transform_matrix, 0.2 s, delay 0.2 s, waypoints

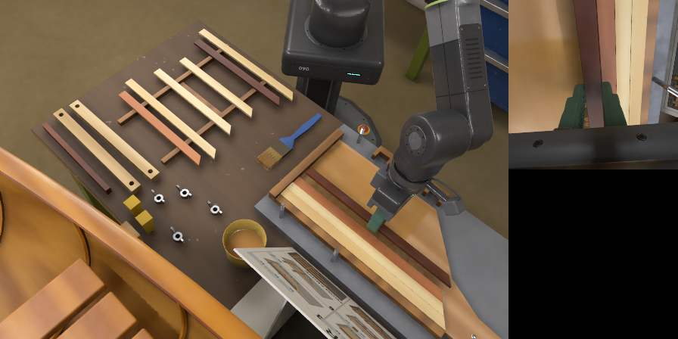R 635 95 62, 18 -13 -97, 79 -57 22, 18. Base. Camera 1040 -97 846, -52 -6 -85, -14 99 2
matrix: 0.589 0.788 0.180 0.635 0.808 -0.574 -0.133 0.095 -0.001 0.224 -0.975 0.062; gripper: 0.018
base: 0.000 0.000 0.000

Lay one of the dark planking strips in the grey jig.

matrix: 0.588 0.790 0.176 0.634 0.809 -0.574 -0.127 0.095 0.000 0.217 -0.976 0.062; gripper: 0.001
